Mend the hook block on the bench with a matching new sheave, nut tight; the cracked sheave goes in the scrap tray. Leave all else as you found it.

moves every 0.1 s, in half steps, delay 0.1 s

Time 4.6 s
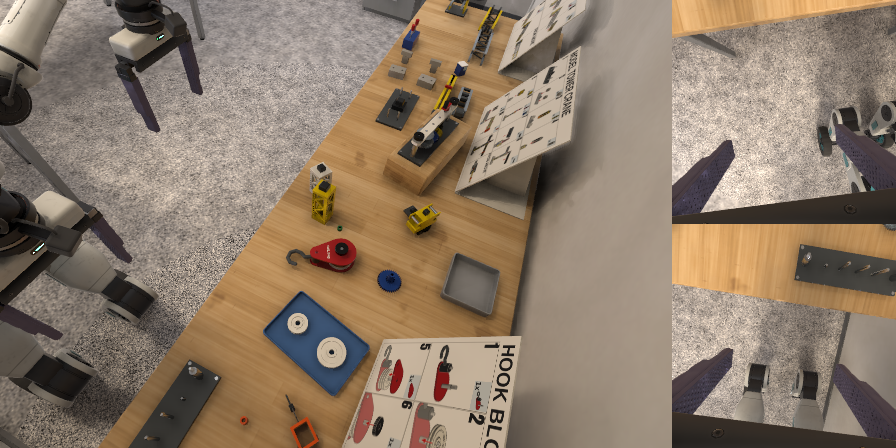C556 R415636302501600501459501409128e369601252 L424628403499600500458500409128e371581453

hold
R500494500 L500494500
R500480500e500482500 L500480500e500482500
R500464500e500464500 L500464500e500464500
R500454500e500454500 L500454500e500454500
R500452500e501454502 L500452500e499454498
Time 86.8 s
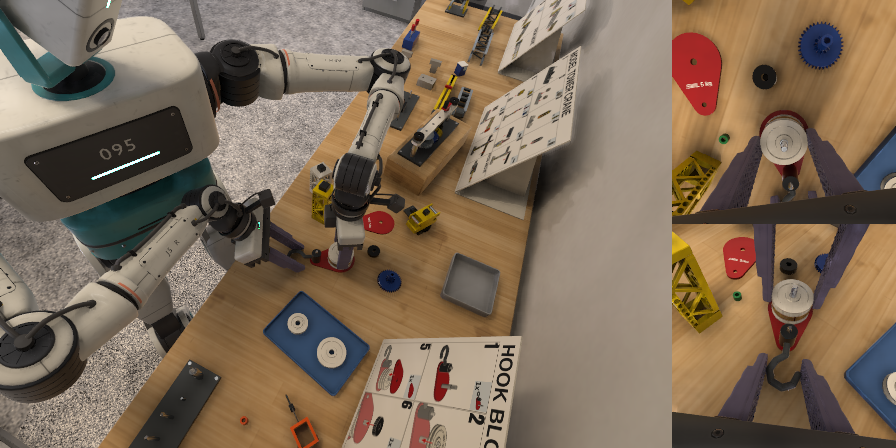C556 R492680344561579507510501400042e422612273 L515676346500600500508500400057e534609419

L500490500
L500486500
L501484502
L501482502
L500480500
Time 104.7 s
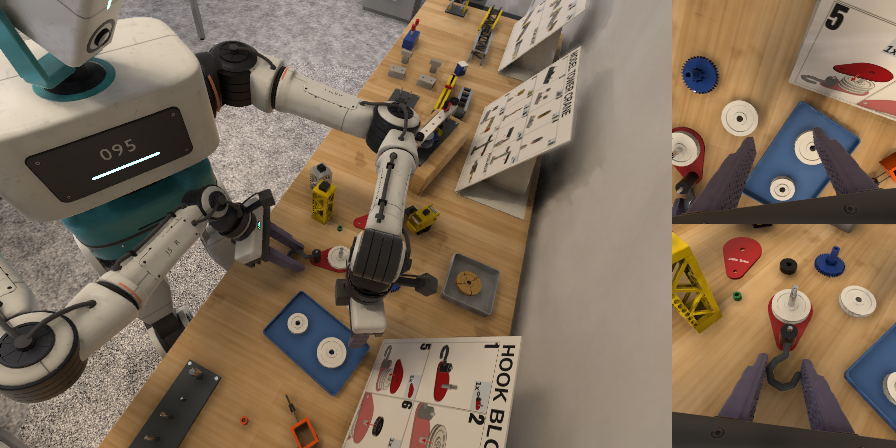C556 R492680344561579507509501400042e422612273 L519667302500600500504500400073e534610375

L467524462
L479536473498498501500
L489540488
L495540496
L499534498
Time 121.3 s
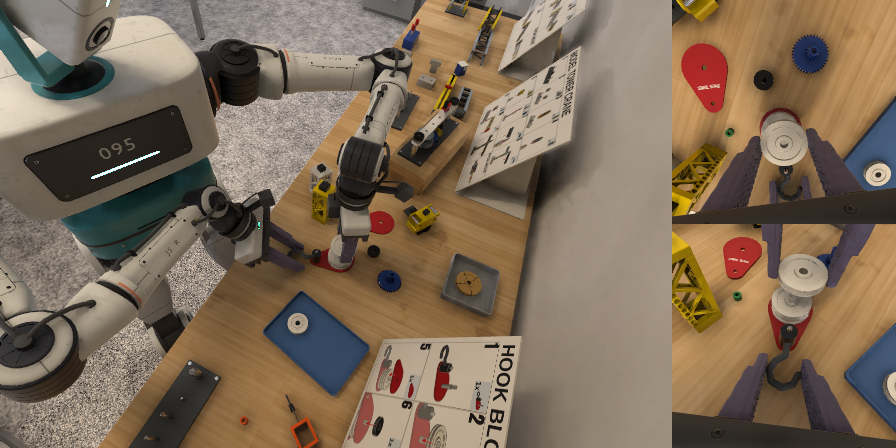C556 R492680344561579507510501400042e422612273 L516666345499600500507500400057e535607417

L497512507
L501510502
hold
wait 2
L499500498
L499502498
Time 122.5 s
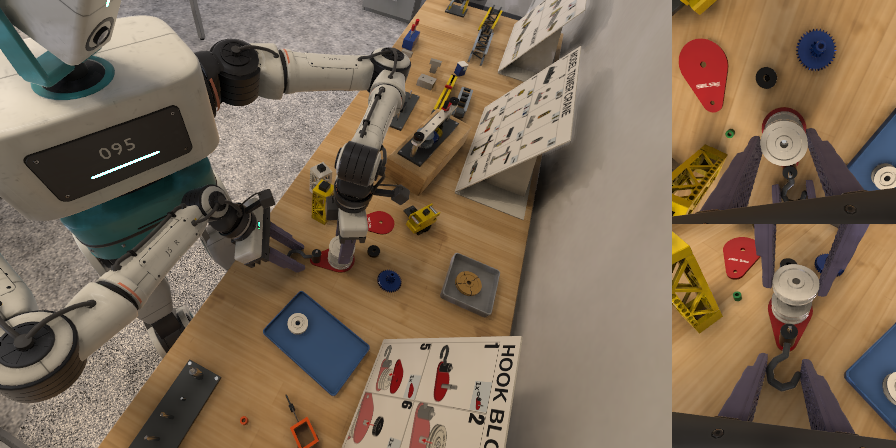C556 R492680344561579507510501400042e422612273 L516670346499600500507500400057e534608419

L500508500
L500508500
L500510500
L500510500
L500508500
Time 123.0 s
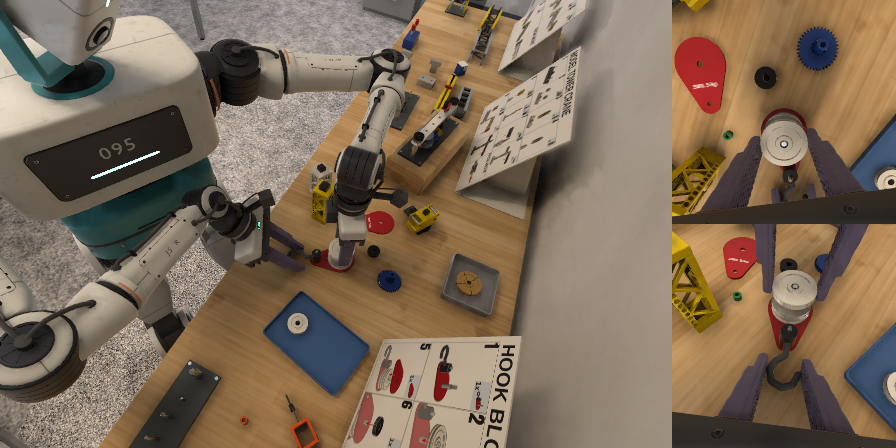C556 R492680344561579507510501400042e422612273 L516672346499600500507500400057e534609419

L500508500
L500508500
L500506500
L500504500
hold
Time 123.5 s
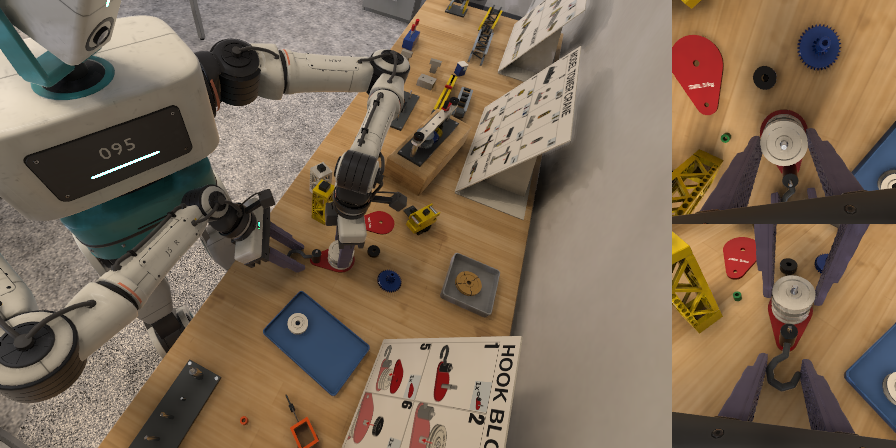C556 R492680344561579507510501400042e422612273 L516675346499600500508500400057e534609419

hold
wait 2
L500502500
L500504500
L500504500
L500506500
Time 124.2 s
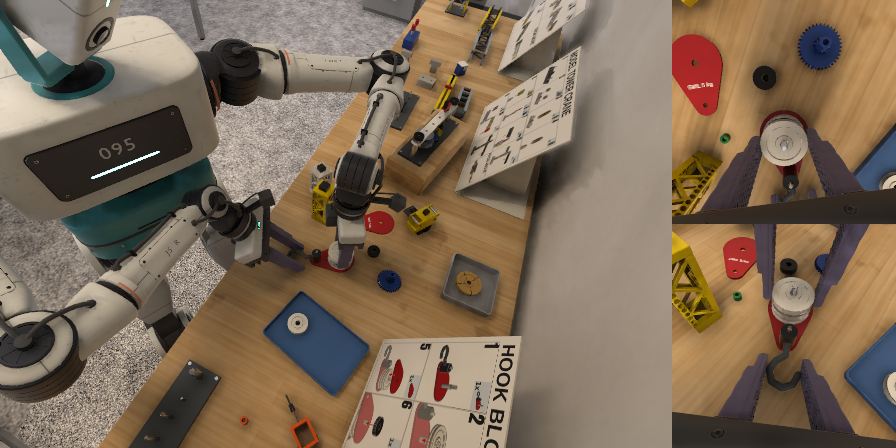C556 R492680344561579507510501400042e422612273 L516675346499600500507500400057e534610419

L500506500
L500504500
L500504500
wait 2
L500502500500500500519
hold
L500500500
hold
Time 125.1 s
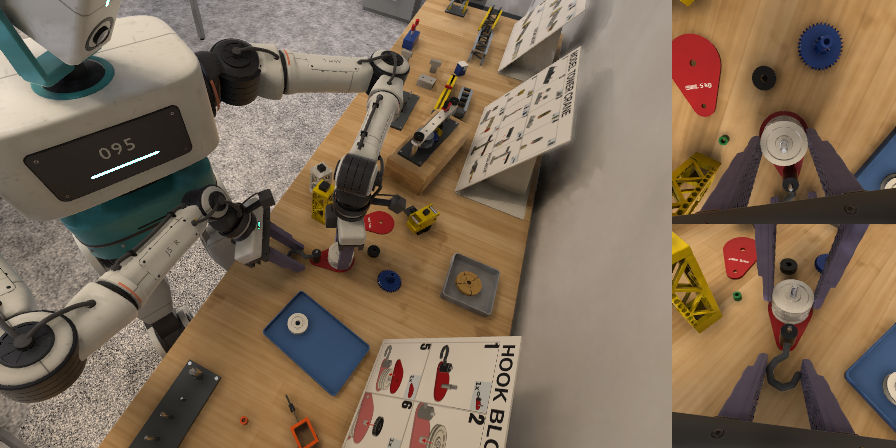C556 R492680344561579507510501400042e422612273 L516676346499600500507500400057e534610419

hold
hold
hold
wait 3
L498496501
L498492501500500500503
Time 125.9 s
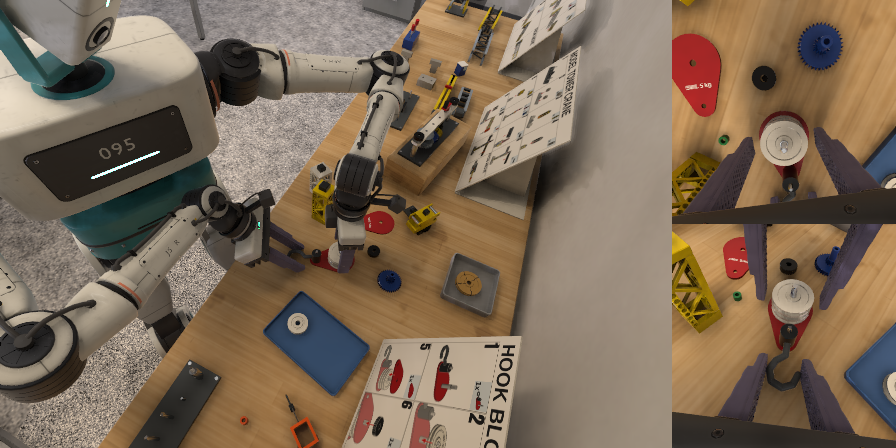C556 R492680344561579507510501400042e422612273 L516676346499600500507500400076e534610419

L500486500
L500482500500500500505
L500478500
L501474502500500500506
L505472504
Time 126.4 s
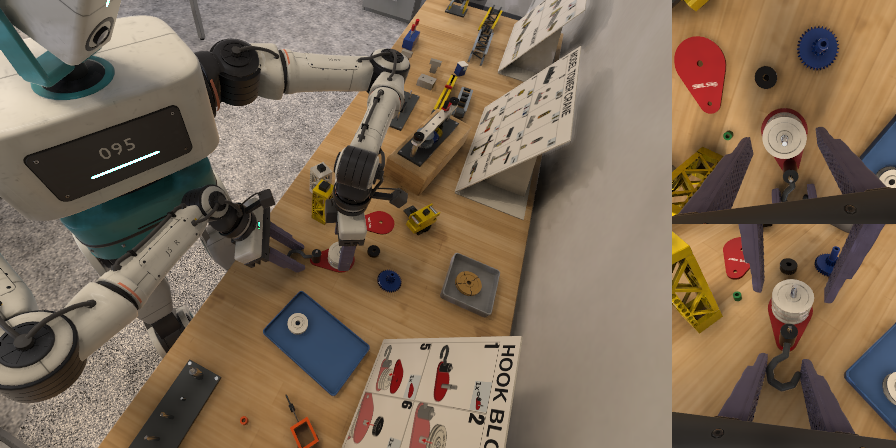C556 R492680344561579507510501400042e422612273 L515672346499600500507500400083e534609419

L510472508
L518482519
L526492531
L532498536
L536502538
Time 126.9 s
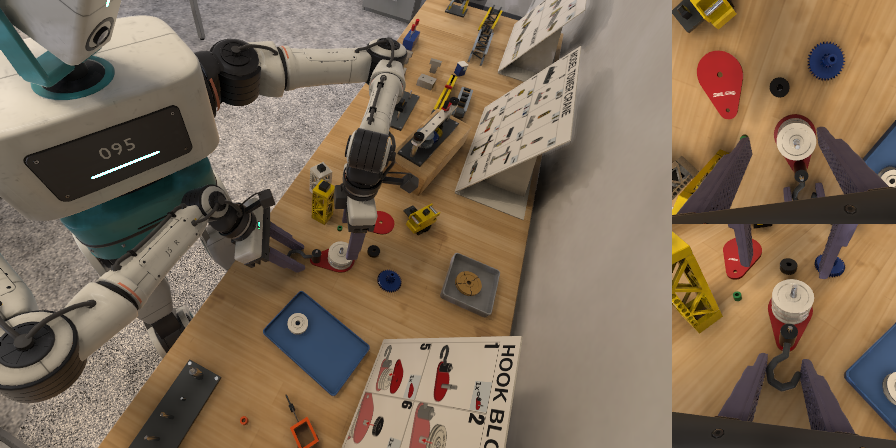C556 R492680344561579507510501400042e422612273 L520667352499600499507499400083e533606424

L536502538
L534502540
L533502538
L535502537
L535502537
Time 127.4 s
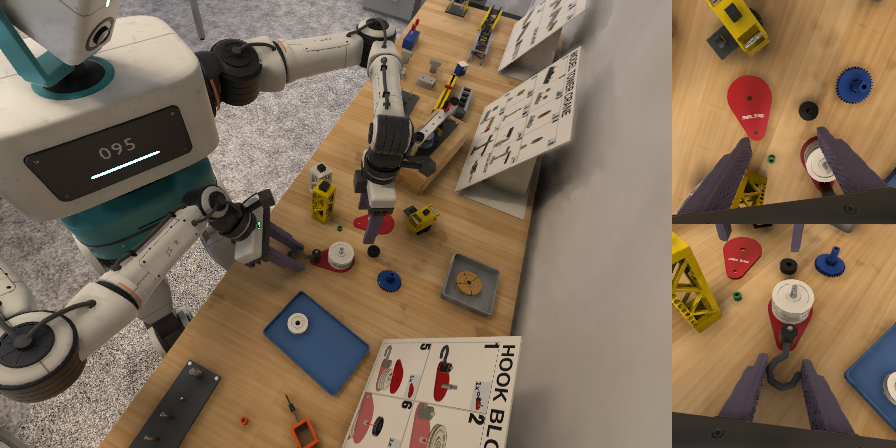C556 R492680344561579507510501400042e422612273 L530667362499600499507499400083e528603436

L532502536
L532504536
L531510535
L525524526
L520534518
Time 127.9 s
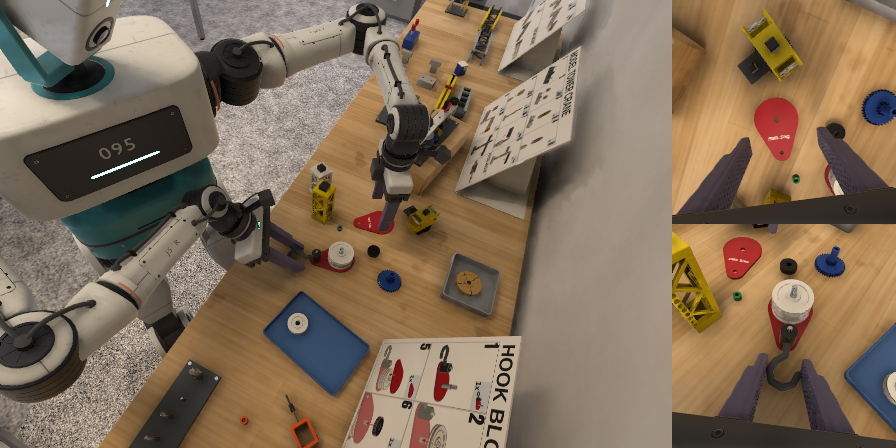C556 R492680344561579507510501400042e422612273 L539669372499600499507499400083e522599444

L512536511
L506534505
L503532501
L499528498
L500522500
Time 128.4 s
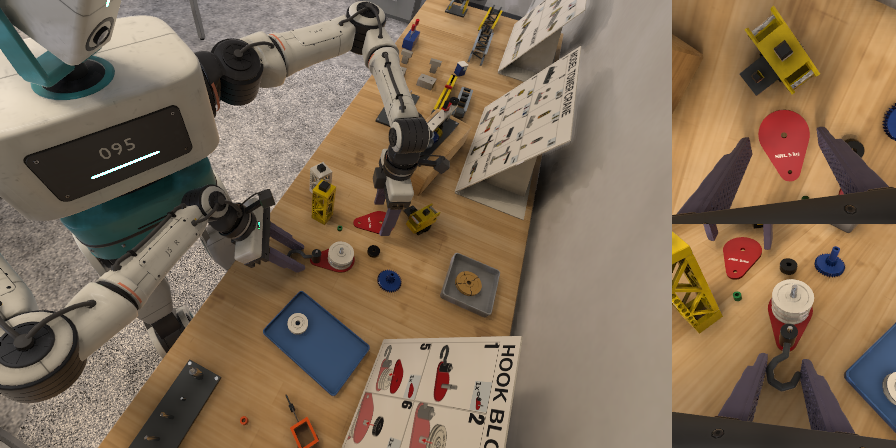C556 R492680344561579507510501400042e422612273 L541679374499600500507500400083e522599445

L502518499
L502512499
L500508500
L500506500
L500502500
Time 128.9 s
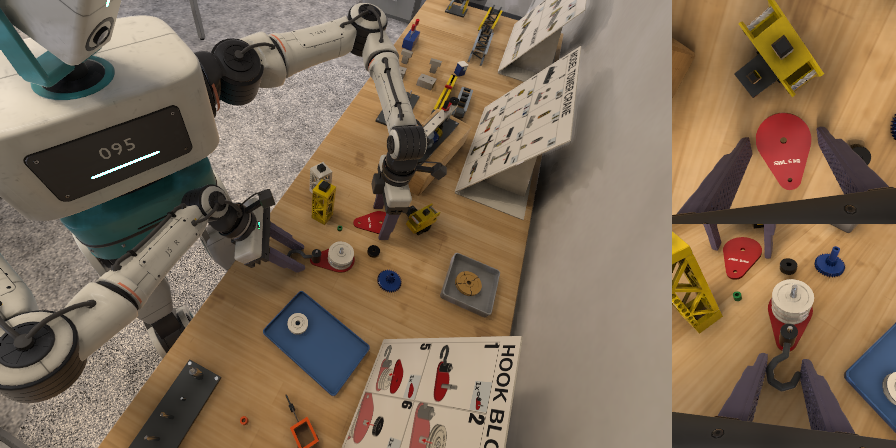C556 R492680344561579507510501400042e422612273 L541682374499600500507500400083e522600445

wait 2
L503500501500500500495
L504502502
L501502502500500500493
hold
L500500500500498500493
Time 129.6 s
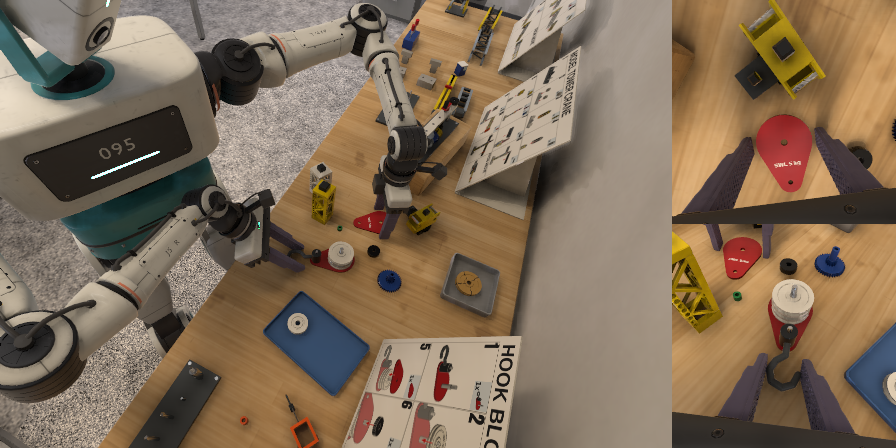C556 R492680344561579507510501400042e422612273 L542683374499600500507500400076e522600445

hold
L501500502500500500493
hold
L500500500500500500493
L500500500500500500504
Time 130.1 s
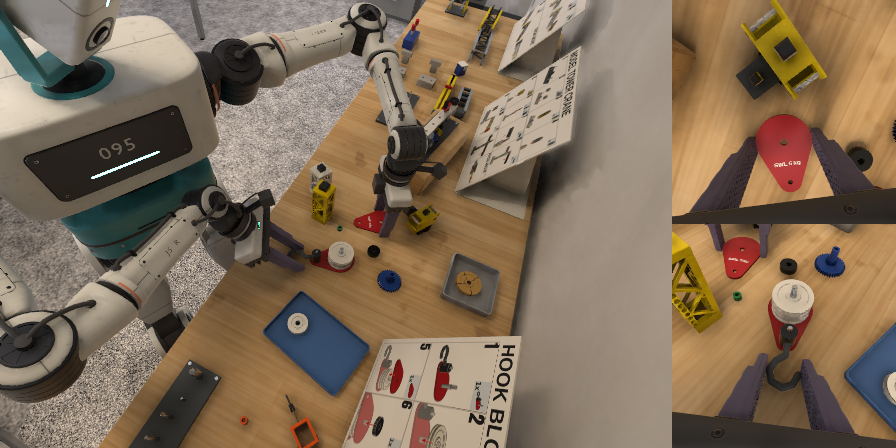C556 R492680344561579507510501400042e422612273 L542683374499600499508499400069e522600445

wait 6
L500498500
L499496498
L499490498
L500488500
L500486500
L500486500
L500488500
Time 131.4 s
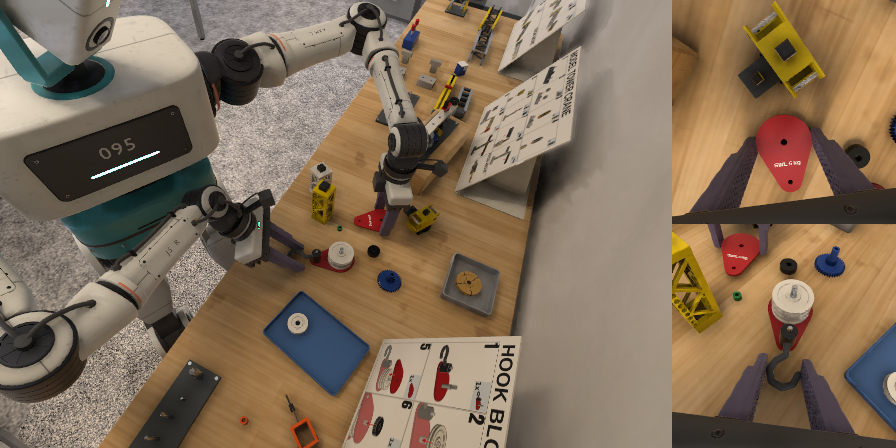C556 R492680344561579507510501400042e422612273 L542681374499600499508499400069e522599445

L500492500
hold
hold
hold
L500496500
L502492499
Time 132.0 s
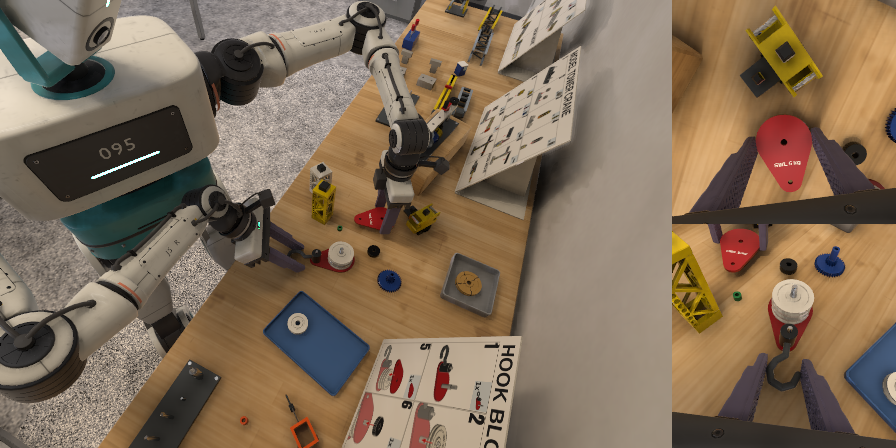C556 R492680344561579507510501400042e422612273 L542679374499600499508499400069e522599445

L502488499
L500484500
L498480501
L500476500
L499474498
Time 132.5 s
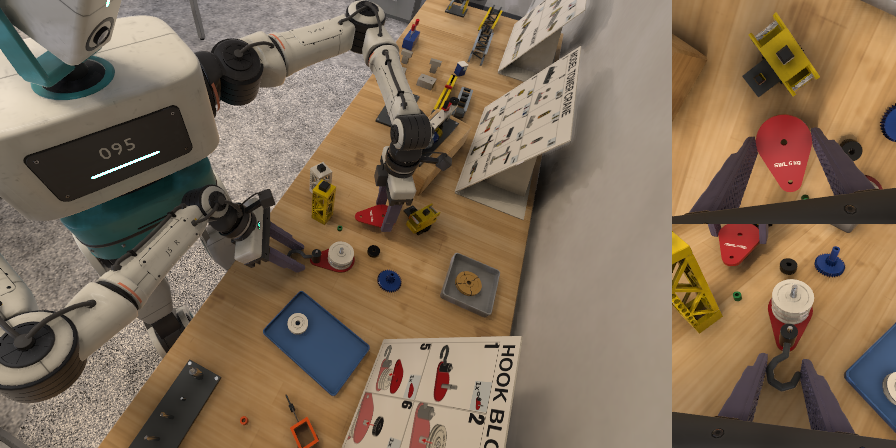C556 R492680344561579507510501400042e422612273 L542675374499600499508499400069e521599446

L495470496
L490470490
L484474484
L477480477
L474488472
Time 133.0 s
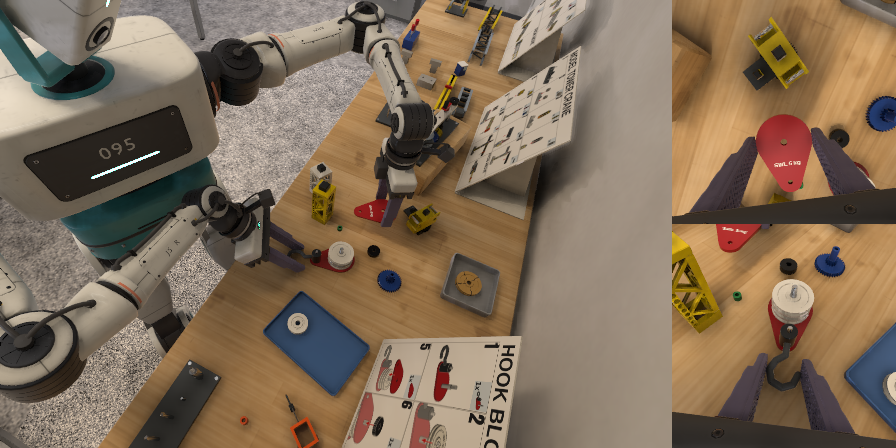C556 R492680344561579507510501400042e422612273 L540668372499600499508499400069e522599445

L472494470
L472498470
L470498470
L470498470
L469500468
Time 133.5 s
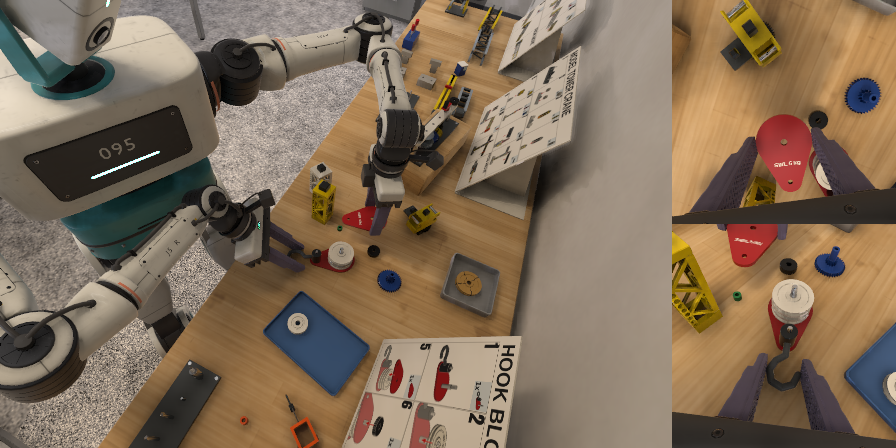C556 R492680344561579507510501400042e422612273 L532666364499600500508500400069e526602439

L469500468
L470498467e518506466
L470498467e517504462
L472498470e515506468
L475500474
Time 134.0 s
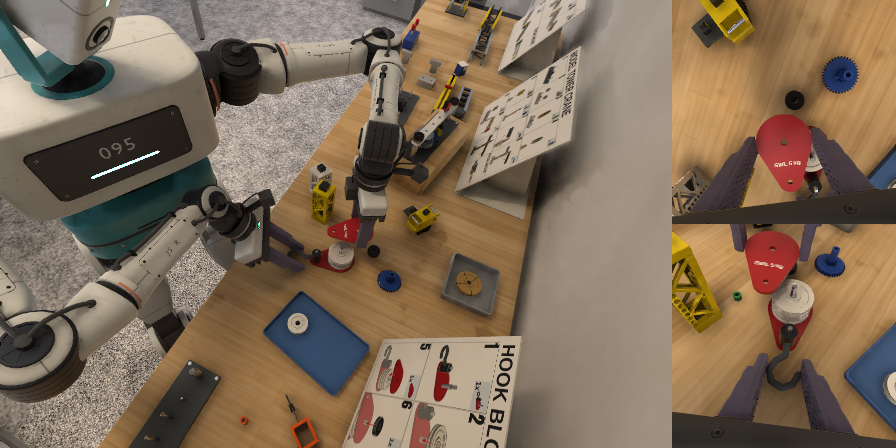C556 R492680344561579507509501400042e422612273 L524666355500600500508500400069e531604430

L476500475
L477500477
L481500479
L485502481
L488506486
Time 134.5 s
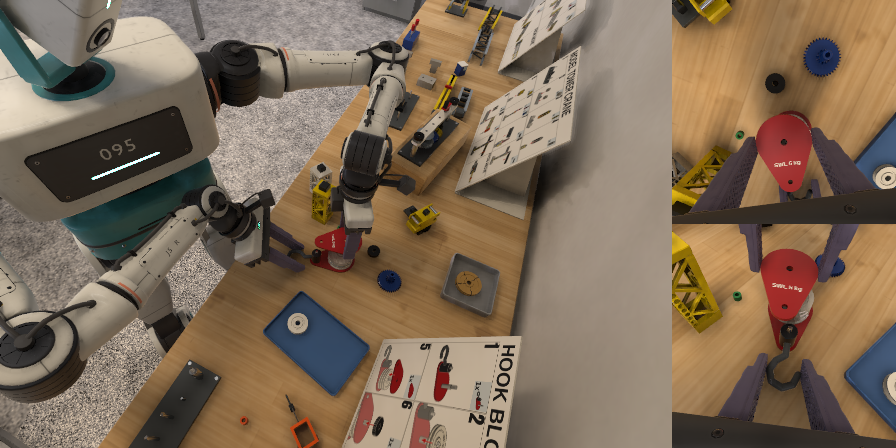C556 R492680344561579507510501400042e422612273 L517666348499600499508500400069e534607422

L493510493
L496510498
L499508498
hold
hold
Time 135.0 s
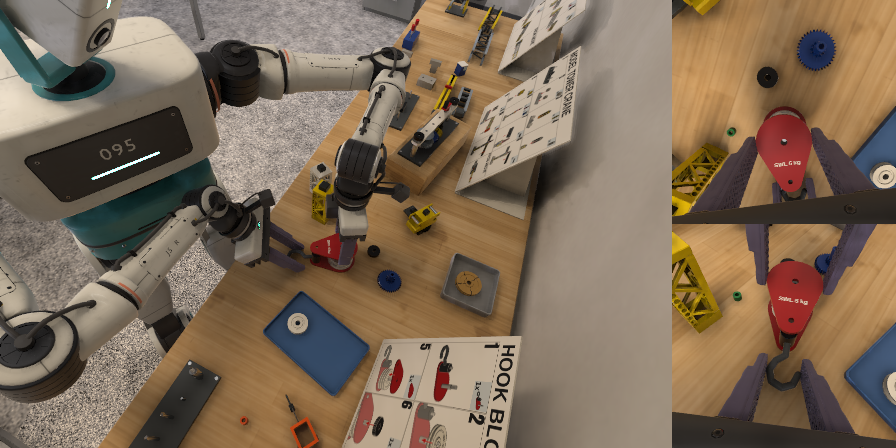C556 R492680344561579507510501400042e422612273 L515669346499600500508500400069e534608419

hold
L500500500
L499500498
hold
L500502500
L500504500
L500504500
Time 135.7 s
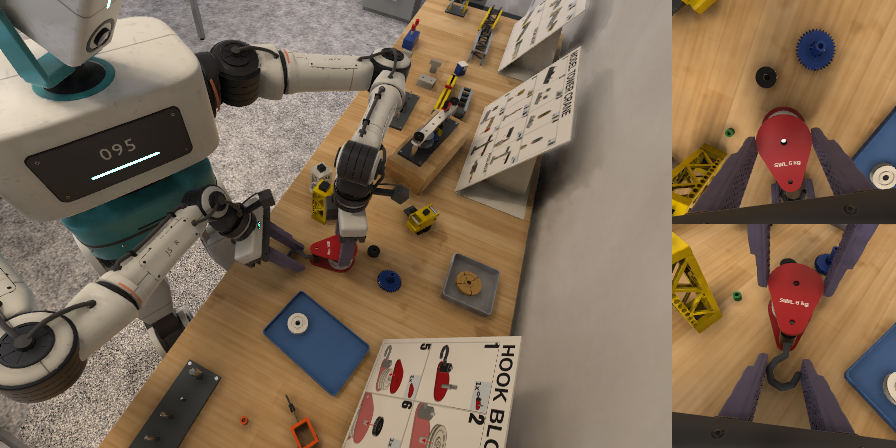C556 R492680344561579507510501400042e422612273 L515670346499600499508499400069e534608419

L500504500
hold
L500502500
L500502500
L500502500
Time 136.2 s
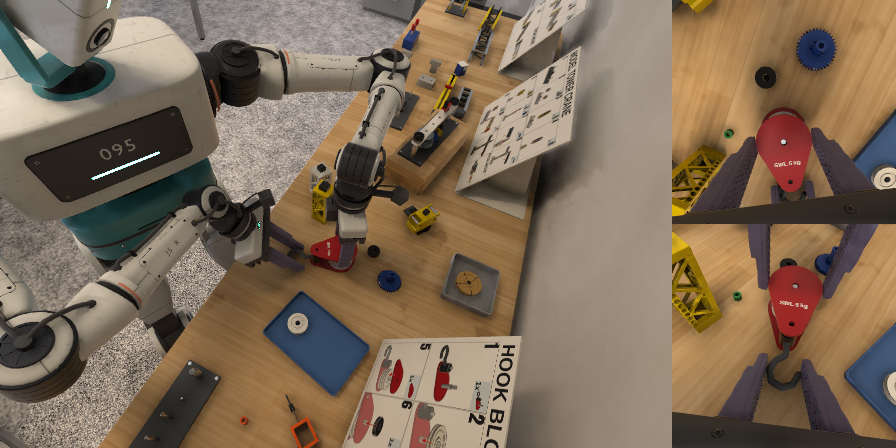C556 R492680344561579507510501400042e422612273 L516671346499600499508499400069e534609419

hold
hold
L498500501
L498502501
hold
L500502500
